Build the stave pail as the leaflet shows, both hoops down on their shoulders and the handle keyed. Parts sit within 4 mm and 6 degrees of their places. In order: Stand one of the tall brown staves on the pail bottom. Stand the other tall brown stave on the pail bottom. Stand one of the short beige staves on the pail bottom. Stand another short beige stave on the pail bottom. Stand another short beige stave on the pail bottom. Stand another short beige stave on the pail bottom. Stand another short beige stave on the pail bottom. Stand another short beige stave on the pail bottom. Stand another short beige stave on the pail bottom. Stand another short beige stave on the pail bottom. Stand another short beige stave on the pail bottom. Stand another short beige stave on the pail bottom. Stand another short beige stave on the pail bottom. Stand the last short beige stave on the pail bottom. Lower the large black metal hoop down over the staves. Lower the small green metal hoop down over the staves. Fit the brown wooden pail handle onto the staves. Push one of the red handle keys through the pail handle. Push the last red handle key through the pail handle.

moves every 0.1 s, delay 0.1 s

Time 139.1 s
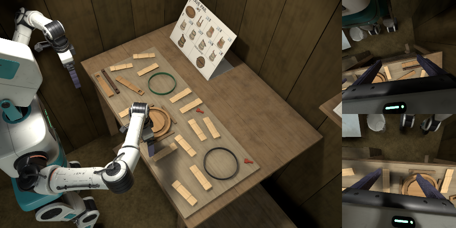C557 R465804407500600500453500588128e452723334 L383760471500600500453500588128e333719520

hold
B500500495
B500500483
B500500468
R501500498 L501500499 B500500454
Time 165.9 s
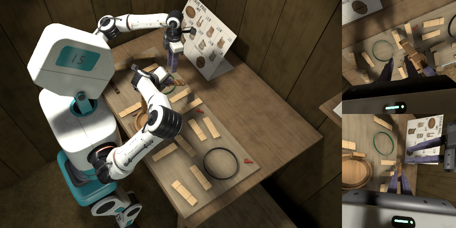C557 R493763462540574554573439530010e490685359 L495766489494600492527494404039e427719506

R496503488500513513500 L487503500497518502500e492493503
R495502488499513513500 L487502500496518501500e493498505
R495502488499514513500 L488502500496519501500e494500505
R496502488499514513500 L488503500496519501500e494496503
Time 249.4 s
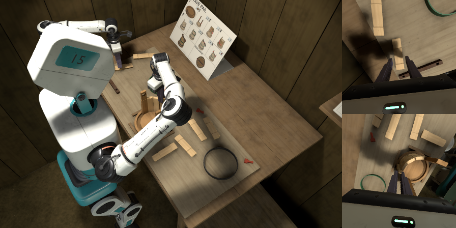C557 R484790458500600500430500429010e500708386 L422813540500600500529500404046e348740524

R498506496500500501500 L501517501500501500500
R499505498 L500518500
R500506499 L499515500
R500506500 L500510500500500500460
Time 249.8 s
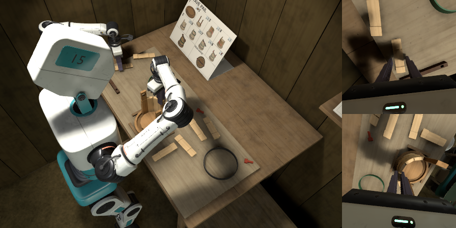C557 R484792457499600500430499428010e501709385 L422820541500600500528500404046e349741524

R500507500 L500505500500500500460
R500507500 L500501500500500499460
R500506500 L500500500
R500503500 L500500500500500500500
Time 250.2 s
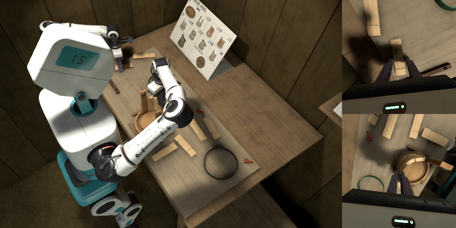C557 R484796457499600500430499429010e501710386 L422822541500600500528500404038e349741524

R500501500 L500500500500500501467
hold
hold
hold
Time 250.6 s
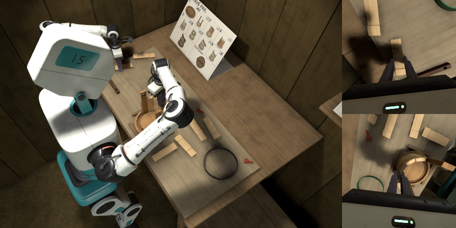C557 R484796457499600500430499429010e501710386 L422822541500600500528500404032e350741524

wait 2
R500501500500500500514 L500495500
L500490500
L500485500
L501482499499501500500
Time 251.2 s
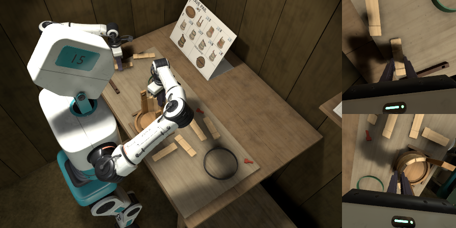C557 R484796457499600500430499429024e501710386 L422818541500600500528500404032e349741524

L505481495497504498500
R500498500 L510484489494508497500
R500493500 L517489482491511496500
R500488500 L524493476489513495500
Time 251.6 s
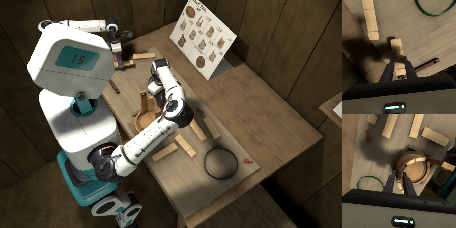C557 R484795457499600500430499428024e501710386 L426811536503600491517491402032e351740525

R500482500e496490497 L527495473489514493500
R500478501e495489496 L527494473489514492500
R501479501502496501500e499493494 L526494473490514492500
R502482502503491503505 L526494473490514491500
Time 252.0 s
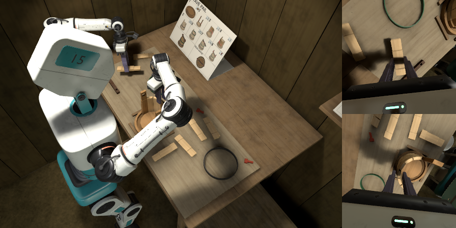C557 R484786457498600502432500427024e500706384 L437809524509596474494474404032e358737527

R504488503504487504500 L527494473490513490500
R504494504505484505500 L526494473490513490500
R505496505506484505500 L525494473490513490500
R506495504506484504500 L526493473491512489500
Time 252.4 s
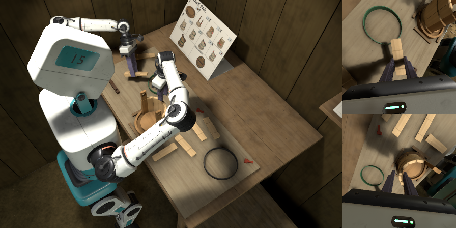C557 R486782459491599508450502414029e504709380 L449806511516589457469462413032e365737528

R505495504507484503500 L526493474491512488500e515498502
R505496504507484503500 L526493474491512488500e516499502
R505496505507484503500 L526492474491511487500
R506495505508484503500 L526493473491510487500
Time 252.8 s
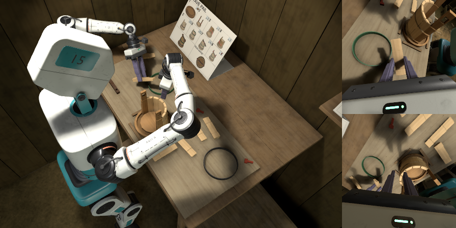C557 R488780461483597515473510404029e508714376 L460803499521578441447459426032e373738529

R505495504508485503500 L526493474492510486500
R505495504508485502500 L526493474492510486500
R505495504508485502500 L525492474492509486500
R505495505509485502500 L525492474492509485500
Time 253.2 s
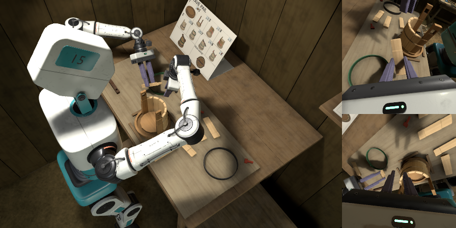C557 R490778463475594522495522403029e511719373 L472800487526565429428463441032e381742530

R505495504509485501500 L526492475492508484500
R505495504510485501500 L525493476493507485500e519510499
R505495505510485501500 L521494479494506487500
R505495504510486501500 L516495484495504489500
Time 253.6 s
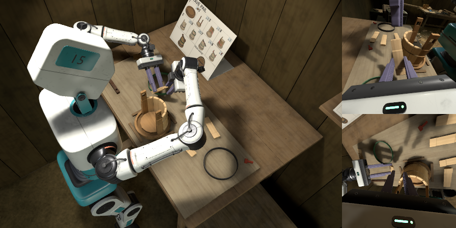C557 R493776465468590529517536408029e514724370 L482797476529550419415475454032e389747529

R504495504508488500500 L510497491497502493500
R503497503506491500500 L504498495499501497500
R502498502504494500500
R501499500502497500500 L500500499
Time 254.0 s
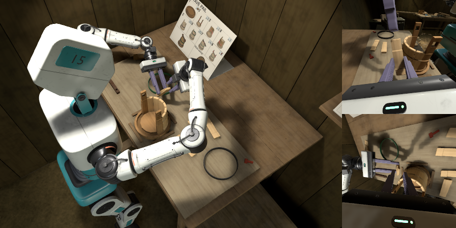C557 R494774466463587533530545416029e515727370 L485796474531546417413479456032e391749529

L500500500
hold
hold
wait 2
R496507504501500500500
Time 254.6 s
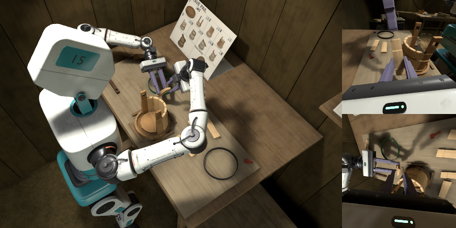C557 R494774466463587533531545416029e515727369 L485796474531546417413479456032e391749529

R493515507
R490521508500500501500
R489522509
R491518508
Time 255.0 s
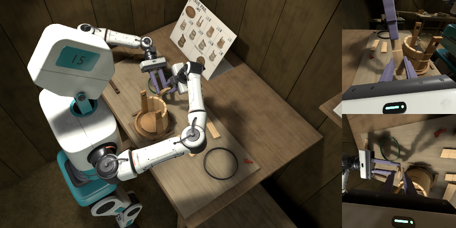C557 R490782469462586534531546417029e515731372 L485796474531546417413479456032e391749529

R494512505
R497506503
hold
hold
